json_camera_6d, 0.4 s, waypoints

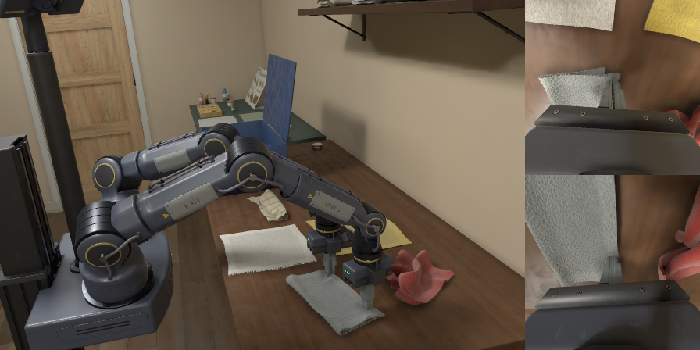R 256 312 1134, 8 94 33, 90 -22 39, 0. L 187 265 1292, 8 94 33, 97 -15 20, 2. Base. Camera 711, -8 -94 -33
{"right": {"position": [0.256, 0.312, 1.134], "rotation": [-0.436, -0.265, 0.860, 0.896, -0.215, 0.387], "gripper": 0.000}, "left": {"position": [0.187, 0.265, 1.292], "rotation": [-0.243, -0.302, 0.922, 0.967, -0.155, 0.204], "gripper": 0.002}, "base": [0.000, 0.000, 0.000]}

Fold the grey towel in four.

{"right": {"position": [0.257, 0.300, 1.126], "rotation": [-0.264, -0.299, 0.917, 0.961, -0.163, 0.223], "gripper": 0.009}, "left": {"position": [0.187, 0.268, 1.293], "rotation": [-0.243, -0.303, 0.921, 0.967, -0.154, 0.204], "gripper": 0.001}, "base": [0.000, 0.000, 0.000]}
